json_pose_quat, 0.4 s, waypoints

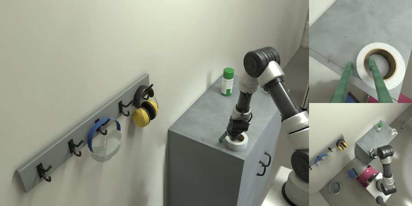R 472 -283 33, 33 -42 -84, -79 -62 0, 44. Camera 4 1007 1212, 47 -67 -58, -83 -56 -3
{"arm": {"position": [0.472, -0.283, 0.033], "rotation": [0.122, 0.863, -0.420, 0.252], "gripper": 0.044}}

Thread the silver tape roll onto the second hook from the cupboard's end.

{"arm": {"position": [0.472, -0.284, 0.034], "gripper": 0.000}}
